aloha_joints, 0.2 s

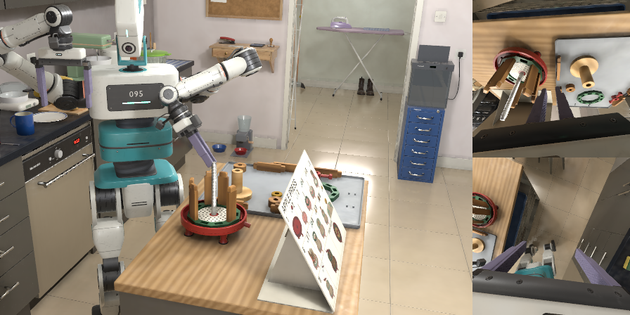R joints 144 45 -103 96 -49 111 -105, 360 -230 1260, 0 0 -100, -34 -94 0, 128. L joints 122 27 -113 122 -94 98 153, 436 207 1056, 39 47 -79, -87 46 -15, 22. Torso joints 387. Base. Camera 1996 -168 1679, -90 27 -35, 28 96 2
[2.134, 0.478, -1.969, 2.132, -1.635, 1.714, 2.665, 0.17, 2.517, 0.785, -1.794, 1.682, -0.849, 1.943, -1.832, 1.00, 0.387, 0.000, 0.000, 0.000]

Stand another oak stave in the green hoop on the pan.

[2.019, 0.375, -2.071, 2.140, -1.741, 1.720, 2.736, 0.17, 2.517, 0.785, -1.794, 1.682, -0.848, 1.943, -1.831, 1.00, 0.387, 0.000, 0.000, 0.000]
